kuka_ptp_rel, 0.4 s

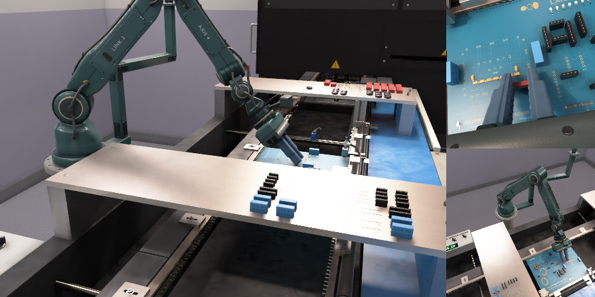R joints -29 37 115 20 -11 -154, 525 183 919, 69 -1 -72, -1 -100 0, 17. Camera 671 -797 1310, -31 88 -35, 94 33 0

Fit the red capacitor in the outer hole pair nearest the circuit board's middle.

GRIP(31.8)
